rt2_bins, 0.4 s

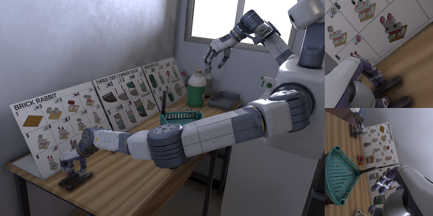R 401 -111 412, 25 -24 -94, 71 70 1, 30, tips 15 24 124, 24 69 125, 7 69 125, -10 41 66, -21 39 60. L 732 374 16, 4 4 -100, -100 -1 -4, 27, tips 15 -26 124, 24 -68 125, 6 -68 125, -10 -40 66, -22 -39 60. Camera 32 1022 659, 44 -82 -36, -87 -49 6

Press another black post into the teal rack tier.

0 128 128 128 128 128 128 175 128 128 128 128 128 128 128 128 128 128 128 128 128 128 128 128 128 128 128 128 128 210 128 124 128 128 131 128 128 132 128 128 128 128 128 128 128
